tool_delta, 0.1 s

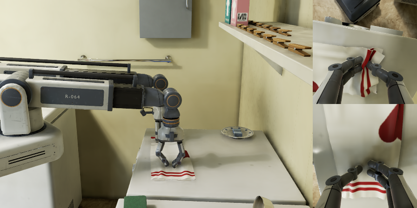R 49 557 1123, 0 100 0, 100 0 4, 9, tips 0 -13 145, 12 14 146, -12 12 146. L 11 557 1360, -1 100 -3, -4 3 100, 7, tips 0 12 145, 12 -12 146, -12 -13 146. Camera 575, 0 28 96, 100 1 0

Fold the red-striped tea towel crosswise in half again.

R500500500500500500501t500500500i500500500m500501500 L500503501500500500513t500511501i500495500m500495500
